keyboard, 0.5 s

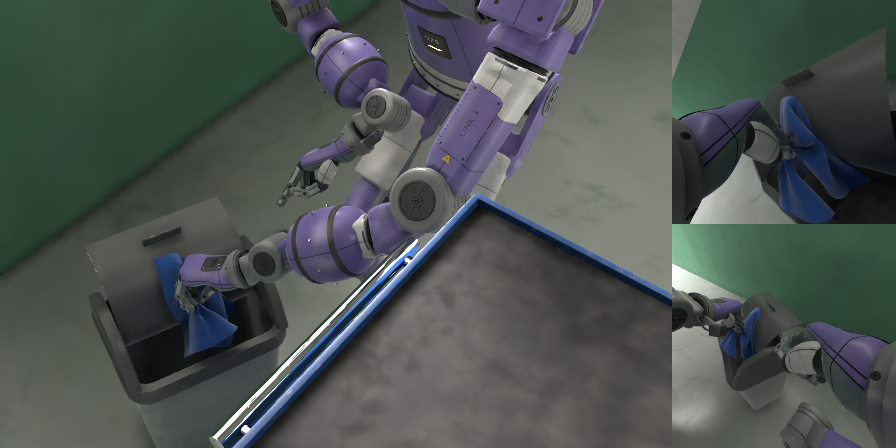R -30 1107 1059, -11 88 -46, -96 3 28, 0, tips 40 82 89, 22 108 123, 5 38 67, -9 36 62. L -238 1188 913, -29 96 0, 93 28 -24, 0, tips 20 -38 125, 22 -54 127, 4 -48 125, -12 -47 122. Camera 1686, 1 74 68, 100 -1 0

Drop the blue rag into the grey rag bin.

L> d1 f1 s1
